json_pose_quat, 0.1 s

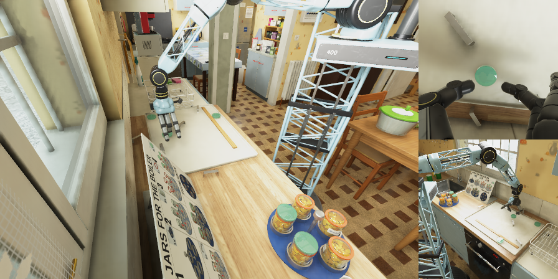R 427 -724 58, -1 1 -100, 62 78 0, 53, tips 0 -39 161, 30 124 157, 0 37 164, -30 124 157. Camera 1113 -154 589, -75 -34 -57, -43 90 2
{"arm": {"position": [0.427, -0.724, 0.058], "rotation": [0.005, -0.329, -0.944, -0.002], "gripper": 0.053, "thumb": [0.000, -0.039, 0.161], "index": [0.030, 0.124, 0.157], "middle": [0.000, 0.037, 0.164], "ring": [-0.030, 0.124, 0.157]}}

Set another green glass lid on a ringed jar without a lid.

{"arm": {"position": [0.425, -0.728, 0.052], "rotation": [0.003, -0.330, -0.944, 0.002], "thumb": [0.000, -0.039, 0.162], "index": [0.030, 0.124, 0.158], "middle": [0.000, 0.037, 0.165], "ring": [-0.030, 0.125, 0.157]}}
